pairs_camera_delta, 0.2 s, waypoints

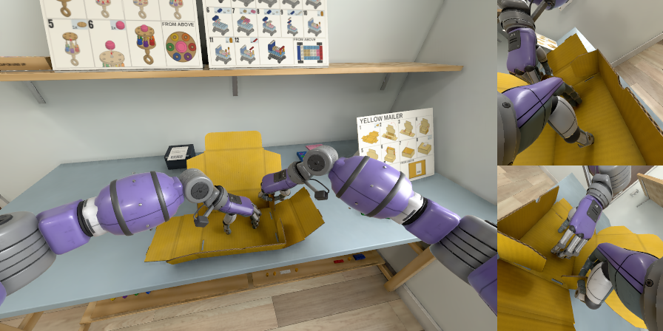R 78 118 559, 2 65 76, -100 -6 7, 0, tips 15 38 107, 19 52 105, 6 46 65, -10 43 56. L -21 195 522, 1 81 58, -96 17 -23, 68, tips 15 -5 124, 21 -87 126, 4 -88 125, -12 -89 122. Base. Head -6 35. Camera 478, 0 -82 -58

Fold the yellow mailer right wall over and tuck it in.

R: position x=+4 y=+30 z=-8 rotation rx=+4.5 ry=+0.8 rz=-0.2 thumb thumb_x=+5 thumb_y=+19 thumb_z=-14 index index_x=+3 index_y=-14 index_z=-10 middle middle_x=+0 middle_y=-1 middle_z=-2 ring ring_x=+0 ring_y=+0 ring_z=+0 | L: position x=-4 y=+11 z=+5 rotation rx=-0.8 ry=-1.1 rz=+1.1 grip=-2 thumb thumb_x=+0 thumb_y=-1 thumb_z=+0 index index_x=+0 index_y=+1 index_z=+0 middle middle_x=+0 middle_y=+1 middle_z=+1 ring ring_x=+0 ring_y=+1 ring_z=+0 | base forward=+0 left=+0 turn_left=+0.0 | head pan=-0.4 tilt=+0.4
